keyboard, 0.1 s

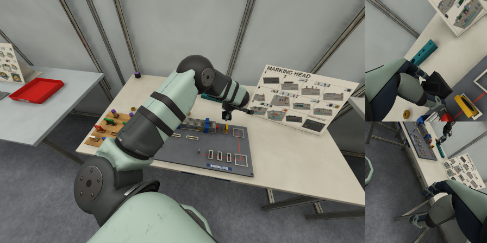R 542 471 -182, 0 100 0, -25 0 97, 51, tips 12 8 104, 20 71 105, 5 71 105, -8 34 56. L 241 545 487, 1 100 -1, -20 -1 -98, 35, tips 12 2 105, 13 -54 105, 6 -38 53, -8 -36 47. Base. Head 40 52. Camera 654, 0 78 62, 100 0 0

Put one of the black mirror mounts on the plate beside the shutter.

L> d20 f8 s14 x15
